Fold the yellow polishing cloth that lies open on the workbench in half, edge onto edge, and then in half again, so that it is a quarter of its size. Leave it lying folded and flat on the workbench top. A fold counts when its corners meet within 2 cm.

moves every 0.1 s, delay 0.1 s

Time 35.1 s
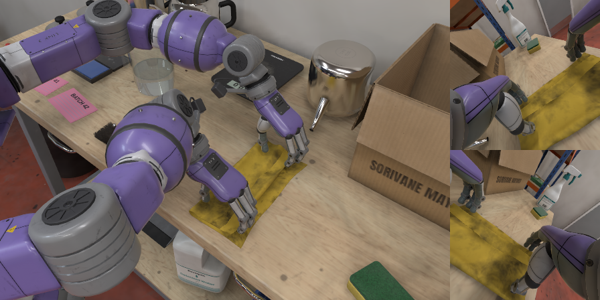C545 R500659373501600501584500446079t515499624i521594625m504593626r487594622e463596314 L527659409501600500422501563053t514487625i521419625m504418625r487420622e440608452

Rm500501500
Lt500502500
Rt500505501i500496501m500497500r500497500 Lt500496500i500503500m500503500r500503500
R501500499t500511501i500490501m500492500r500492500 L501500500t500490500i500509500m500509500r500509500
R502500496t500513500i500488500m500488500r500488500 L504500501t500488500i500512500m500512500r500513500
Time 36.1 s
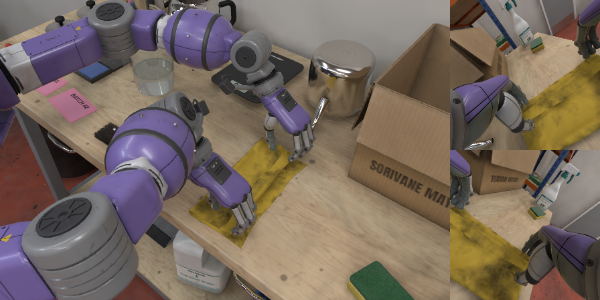C545 R502659368500600502584501446037t515520625i521572626m504572626r487573622e463596308 L532658410500600500421500562031t515476625i521430625m504430625r487430621e444609446

R503499494t500503500m500497500r500497500 L506500501t500496499i500504500m500502500
R501499497t500500499i500498500 Lt500498500i500501500
Rt500502500i500499500 L501501500500500501500
L500500500
hold
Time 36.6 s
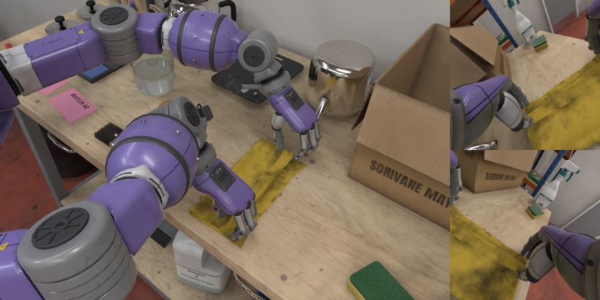C545 R502658365499600502583502445027t515525624i521567626m504567626r487568622e463596307 L534658410499600501421498561026t515474625i521433625m504433625r487432621e446609444

Rt500498500i500503500m500503500r500502500 Lt500502500i500497500m500497500r500498500
R501500502499499499500t500493500i500507500m500507500r500507500 L499500499499500498500t500507500i500493500m500493500r500493500
R503500503498498497500 L497500497498501497500
R505501506497496494500 L494500494496503495500i500496500e492501512
R506501508496495492500 L493501492494505493500
